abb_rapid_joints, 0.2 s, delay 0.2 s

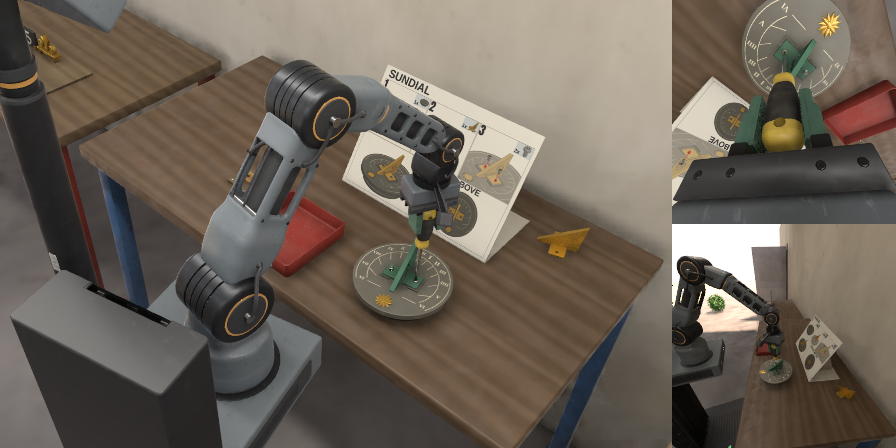R joints 21 24 105 0 50 111, 474 -163 1055, 0 0 -100, -74 68 0, 31. Torso joints 595. Base. Camera -531 -476 1982, 66 33 -67, 47 -88 3
MoveAbsJ [21.4,24.5,105.0,-0.1,50.3,111.3], vmax, fine, tool0;
g_MoveTo 31.4;
Set_torso [595.3];
Set_base [0.0,0.0,0.0];

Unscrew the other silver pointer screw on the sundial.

MoveAbsJ [21.4,25.3,104.2,-0.2,50.6,56.2], vmax, fine, tool0;
g_MoveTo 0.7;
